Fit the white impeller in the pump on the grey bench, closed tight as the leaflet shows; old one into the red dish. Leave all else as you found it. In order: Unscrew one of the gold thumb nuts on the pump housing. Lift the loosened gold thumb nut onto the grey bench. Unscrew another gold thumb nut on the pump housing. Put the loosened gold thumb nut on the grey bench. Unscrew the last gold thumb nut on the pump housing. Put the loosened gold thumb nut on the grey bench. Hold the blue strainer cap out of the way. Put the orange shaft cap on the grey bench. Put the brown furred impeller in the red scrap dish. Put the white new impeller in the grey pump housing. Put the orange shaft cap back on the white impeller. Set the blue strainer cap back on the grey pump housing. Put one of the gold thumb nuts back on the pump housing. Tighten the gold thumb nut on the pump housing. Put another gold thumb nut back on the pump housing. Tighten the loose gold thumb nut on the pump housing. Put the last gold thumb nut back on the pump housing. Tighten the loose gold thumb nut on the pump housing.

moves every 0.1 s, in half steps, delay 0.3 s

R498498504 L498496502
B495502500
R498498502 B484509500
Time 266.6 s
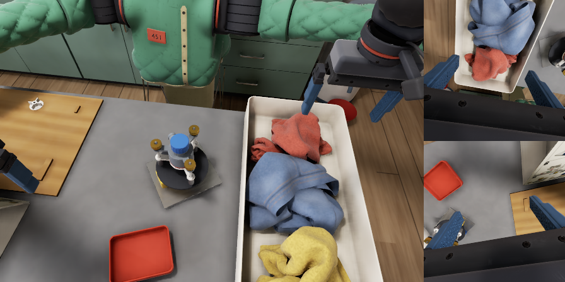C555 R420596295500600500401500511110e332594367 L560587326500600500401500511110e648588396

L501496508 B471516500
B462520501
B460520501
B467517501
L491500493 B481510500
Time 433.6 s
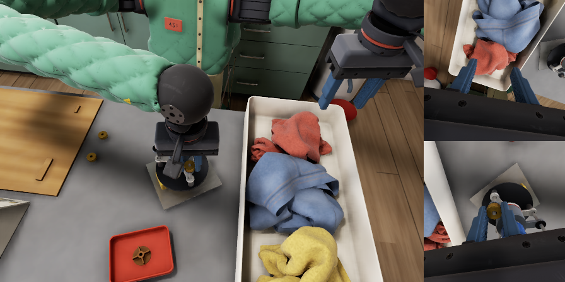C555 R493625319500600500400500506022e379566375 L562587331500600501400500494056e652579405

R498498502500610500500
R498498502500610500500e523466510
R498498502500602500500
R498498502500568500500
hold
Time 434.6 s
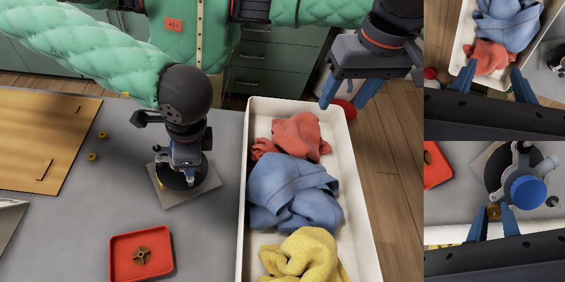C555 R493625319501600500496500600022e383551381 L562587331500600501400500494056e652579405

hold
R498496504500476500500
R498496504500434500500e502530482
R498496504500404500500
R498496502500392500500
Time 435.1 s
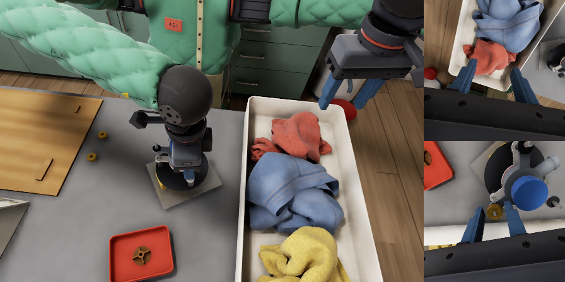C555 R493625318500600500495500600033e383551381 L562587331500600501400500494056e652579405

R500498502500390500500e498552474
R500498502500390500500
R500496504498390500500e500544480
R498498504500390500500
R496496502500390500500e504542480
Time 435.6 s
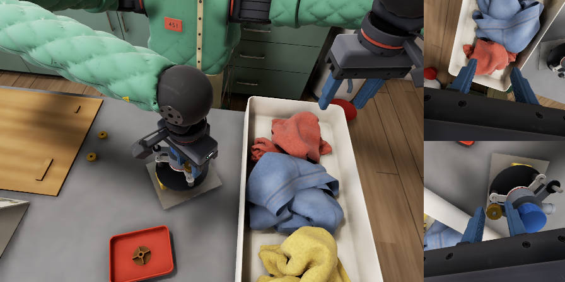C555 R493625318500600501421500561033e381560377 L562587331500600501400500494056e652579405

R498498502500390500500
R498498502500390500500e506540482
R500498502500392500500
R500496502500392500500e507536485
R498498502500390500500
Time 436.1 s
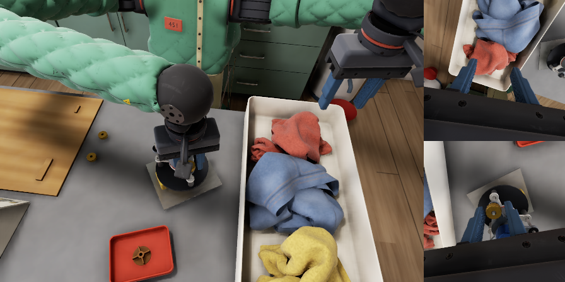C555 R493625319500600500406500467033e379569374 L562587331500600501400500494056e652579405

R498496504500390500500e505534486
R498498502498390500500
R500496502498390500500e507534487
R500500502500392500500
R500498502500390500500e507532489
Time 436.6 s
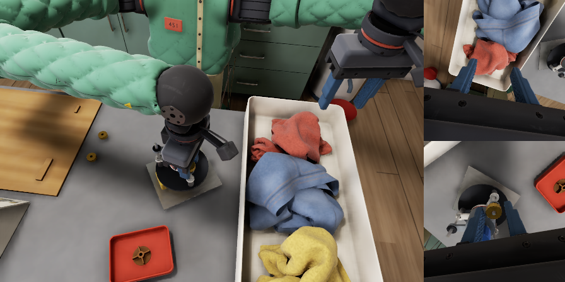C555 R493625319500600500475500403033e378577371 L562587331500600501400500494056e652579405

R498498504500390500500
R498496504500390500500e509530489
R498498502500390500500
R498496502498390500500e509526491
R500498502498394500500
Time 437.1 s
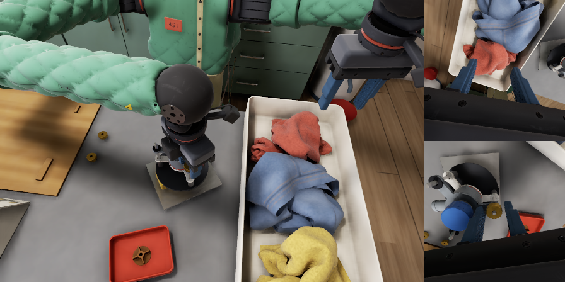C555 R493625319500600500565500424033e378584369 L562587331500600501400500494056e652579405

R500496502500390500500e511524491
R498496502500388500500
R498498504500396500500
R498500504500408500500e507524493
R498496502500426500500
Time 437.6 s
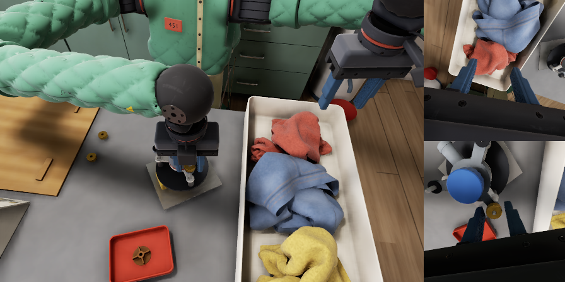C555 R493625318500600500599500512033e378590368 L562587331500600501400500494056e652579405

R498496502500446500500
R500498504500468500500
R498498502500486500500
R498496502
hold
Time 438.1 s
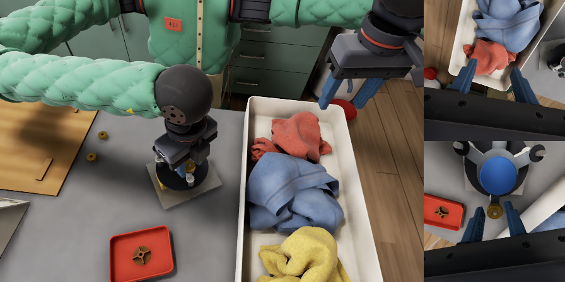C555 R493625319500600500570500571033e378593367 L562587331500600501400500494056e652579405

R500496504498500500467
hold
hold
hold
R498498502500526500500e508500497
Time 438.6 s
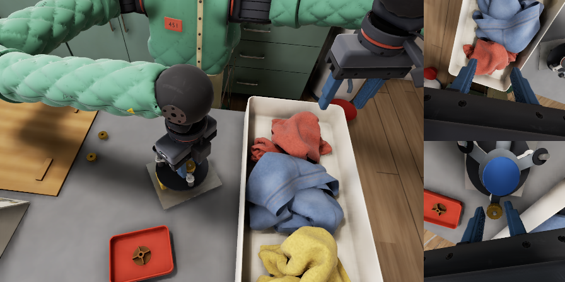C555 R493625319500600500567500574027e378594367 L562587331500600501400500494056e652579405

R498498502500570498500
R498498502500602498500e506486501
R498498502500614500500
R498498502500616500500
R498498502500616500500e506486501
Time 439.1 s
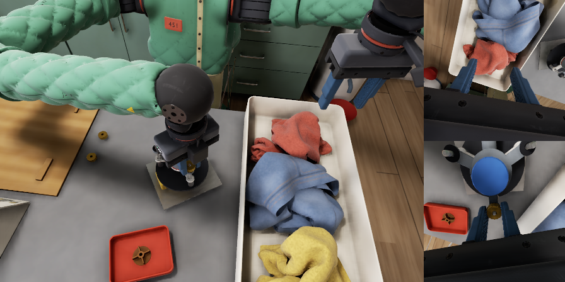C555 R493625319500600500587500549022e378593367 L562587331500600501400500494056e652579405

R498498502500616500500
R498498502500616500500e508482501
R498498502500616500500
R498498502500616500500e510482501
R498498502500616500500
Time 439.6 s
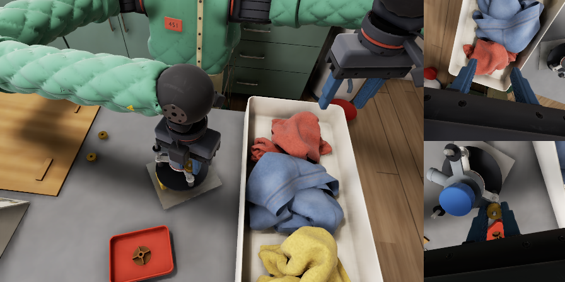C555 R493625319500600500586500450022e378587368 L562587331500600501400500494056e652579405

R498498502500614500500e508480503
R498498502500614500500
R498498502498616500500e510478503
R498498502498616500500
R498498502500616500500e510474505
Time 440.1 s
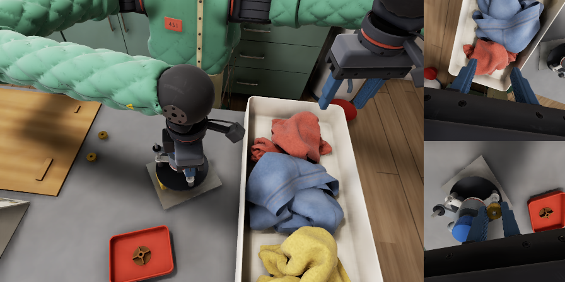C555 R493625319499600500501500400022e378581370 L562587331500600501400500494056e652579405

R498498502500618500500
R498498502500618500500e512472505
R498498502500616500500
R498498502500616500500e514472505
R498498502500616500500
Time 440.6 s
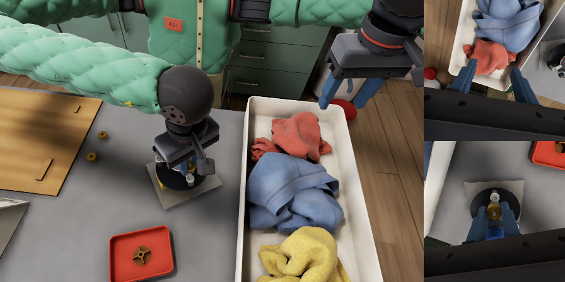C555 R493625319500600501414500449022e378573372 L562587331500600501400500494056e652579405

R498498502500618500500e517468508
R498498502500616500500
R498498502500616500500e521466508
R498498502500618500500
R498498502500614502500e523466508
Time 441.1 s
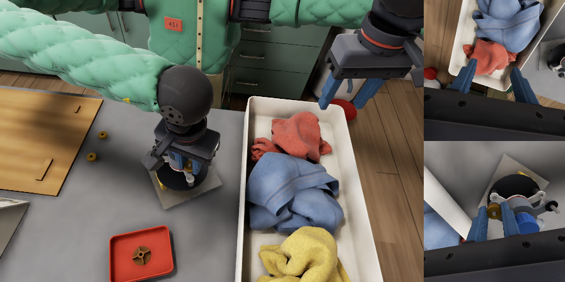C555 R493625319500600501412500548022e380564375 L562587331500600501400500494056e652579405

R498498502500592502500
R498498502500550500500
hold
hold
hold
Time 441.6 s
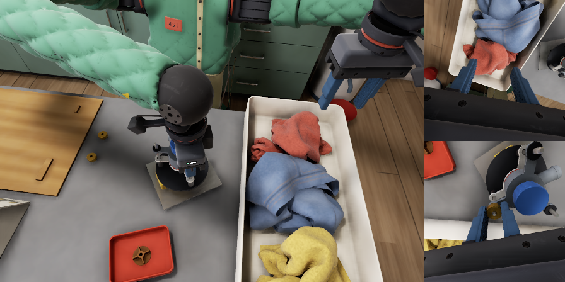C555 R493625319500600500485500599022e382554379 L562587331500600501400500494056e652579405

R498498502500498500514
R498498502500498500512
hold
R498496504500500500500
R500490504
R500480504
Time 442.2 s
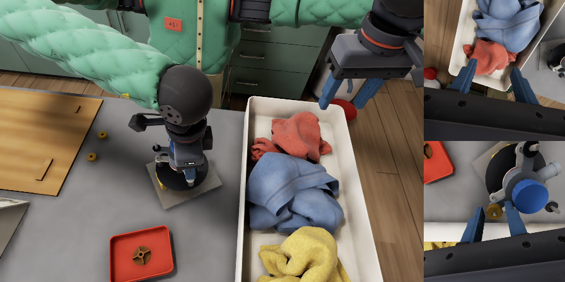C555 R493626318500600500487500599036e383553380 L562587331500600501400500494056e652579405

R500468502
R498458502
R491452507500486500500e506492503
R483448514500462500505e491498505
R459456528500438500500e463514509
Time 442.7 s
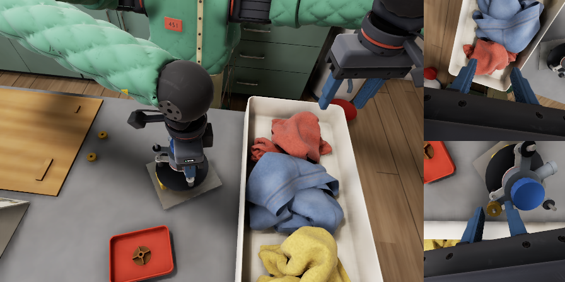C555 R493622319500600500487500599034e383552380 L562587331500600501400500494056e652579405

R429474548500418500500e428530516
R406488564500408500497e403538525
R397496569500406500500e397546531
R397500571500404500500e396552535
R397506571502402500500e398556539
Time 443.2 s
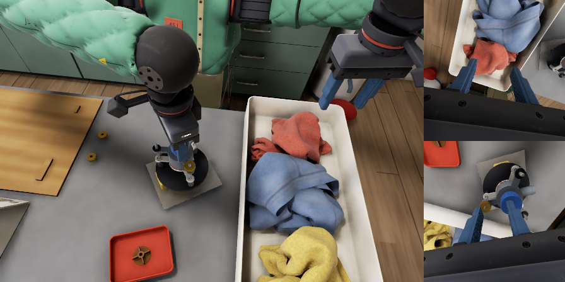C555 R485612324500600500449500586039e373552385 L562587331500600501400500494056e652579405

R401522569502404502500e406560538
R406542566502402502500e410570538
R410558560500402500500e416578539
R415570556502404500500e420580541
R419574557502406502500e428578542
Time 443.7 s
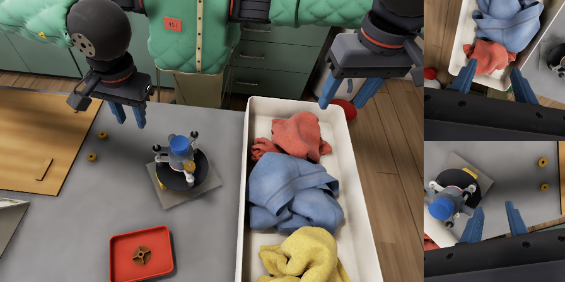C555 R459614341500600500402500518036e345563396 L562587331500600501400500494056e652579405

R418578557500404502500e429580548
R427574552500408500500e435572550
R438572545500414500500e448564545
R457562530500432500500
R479548514502452502500
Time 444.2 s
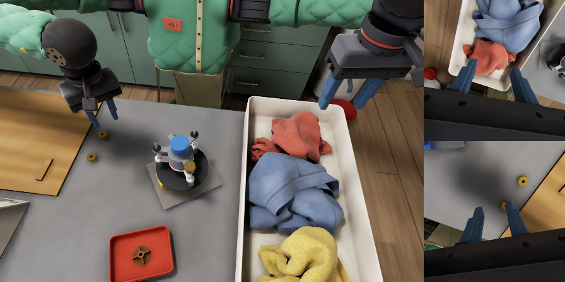C555 R437632355500600500422500437036e323582408 L562587331500600501400500494056e652580405

R494530503502472502500
R500512502500488500500
hold
hold
R500498502
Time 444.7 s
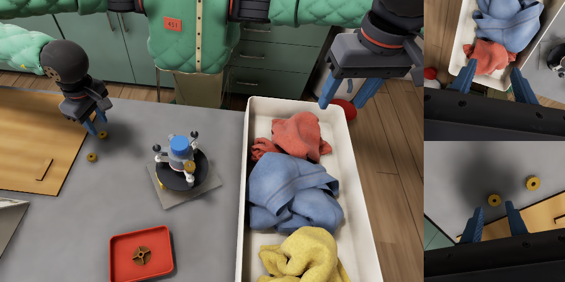C555 R428646361499600500465500406036e315593415 L562587331500600501400500494056e652580405

hold
hold
R500498500
hold
hold
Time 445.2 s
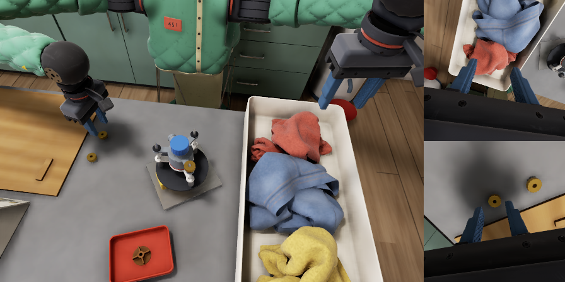C555 R428647361500600500466500406036e315593416 L562587331500600501400500494056e652580405

hold
R498512502
R496526502
R496538504
R498538504
R498530502
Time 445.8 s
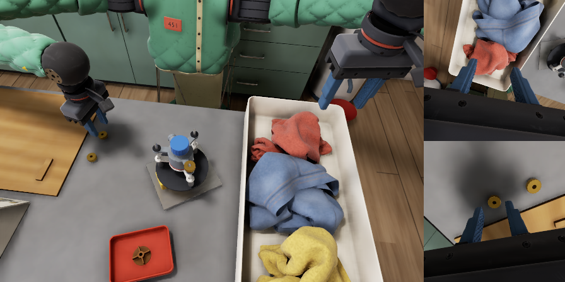C555 R428648360500600500466500406036e315594415 L562587331500600501400500494056e652580405

R500520502
R500508502e505500494
Re505498494
R498498502
hold
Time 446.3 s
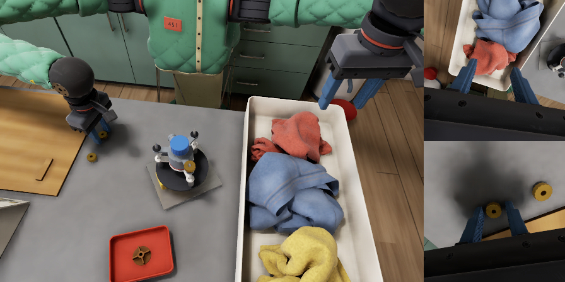C555 R428656361500600500466500406036e314598415 L562587331500600501400500494056e652580405

hold
R500496502500500500464
hold
hold
R498498502
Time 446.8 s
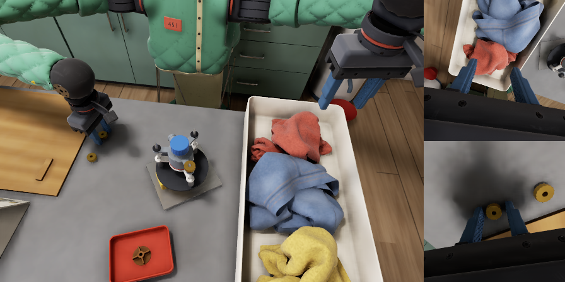C555 R428657361500600500466500406036e314598415 L562587331500600501400500494056e652580405

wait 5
R498496504
hold
hold
hold
R498490502
R498484502
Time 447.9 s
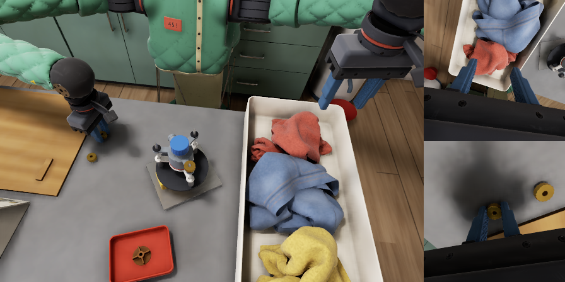C555 R428657361500600500466500406022e314598415 L562587331500600501400500494056e652580405

R500474502
R500468502500496500500
R506456501500476500500
R516444497500450500500
R541428490500422500500e536472459
R564416482500402500500e554466439
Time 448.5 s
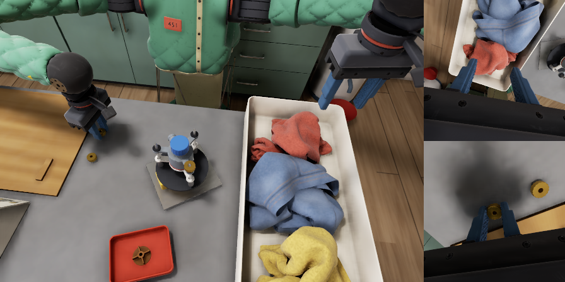C555 R428653361500600500467500406022e314596415 L562587331500600501400500494056e652580405

R580412477500390500500e569466426
R589410474500384500500e576472421
R589410474500382500500e582476421
R589412476498382500500e583480425
R593422474498382498500e589486426
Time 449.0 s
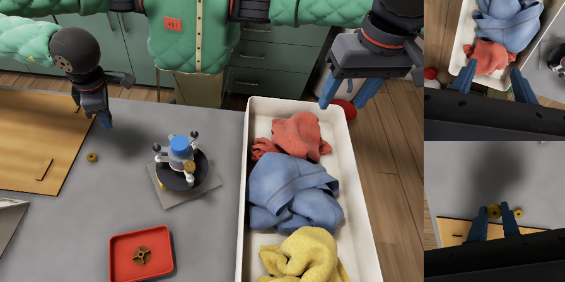C555 R440635357500600500536500407022e324588405 L562587331500600501400500494056e652580405

R597436473500384498500e595494424
R605456469500384500500e606506419
R611476468500384500500e612516420
R609490470498392500500e606496437
R599494473498402498500e595482454
